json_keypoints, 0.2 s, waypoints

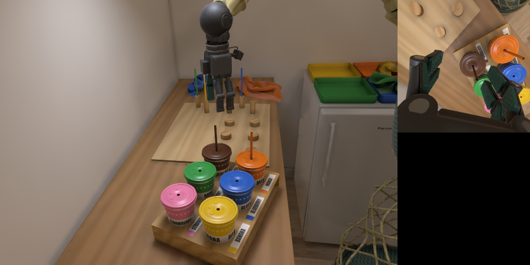R 702 48 1077, 0 0 -100, -47 88 0, 80. Camera 555 854 1438, 23 -84 -49, -97 -22 -8
{"arm": {"points": [701.9, 47.3, 1196.9, 725.2, 3.7, 1076.7, 678.3, 92.0, 1077.1]}}

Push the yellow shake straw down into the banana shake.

{"arm": {"points": [718.1, 1.3, 1196.7, 741.1, -41.9, 1076.8, 695.2, 44.4, 1076.7]}}
